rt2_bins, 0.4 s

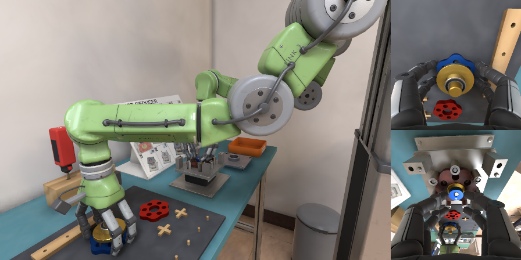R 362 23 93, 0 34 -94, -100 2 1, 29, tips 19 -22 147, 18 23 146, -18 23 147, -18 -23 147. L 408 349 15, 0 0 -100, 100 -1 0, 72, tips 19 44 147, 18 -44 147, -18 -45 147, -18 46 147. Base. Camera 47 582 350, 48 -84 -25, -87 -50 -2

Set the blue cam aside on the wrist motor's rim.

0 128 128 128 128 128 128 235 128 130 127 128 125 127 128 125 127 128 131 127 128 128 128 128 128 128 91 128 131 128 128 125 128 128 127 128 128 129 128 128 128 128
